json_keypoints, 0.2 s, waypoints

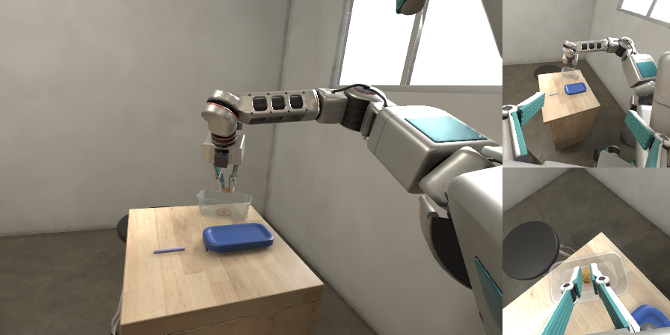R 694 -500 91, 15 -48 -86, -96 -29 0, 17. L 409 19 420, 25 -83 -50, -96 -27 -2, 144. Camera 339 196 355, 36 -90 -25, -91 -40 10
{"right": {"points": [676.1, -441.6, 194.5, 711.2, -494.1, 90.9, 675.9, -505.0, 91.0]}, "left": {"points": [379.2, 119.1, 479.7, 330.1, -3.1, 418.3, 487.8, 41.7, 421.9]}}

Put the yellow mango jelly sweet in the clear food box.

{"right": {"points": [675.9, -443.3, 167.2, 707.0, -497.0, 63.6, 680.9, -505.1, 63.6]}, "left": {"points": [379.5, 119.0, 479.5, 330.4, -3.2, 418.1, 488.1, 41.6, 421.6]}}
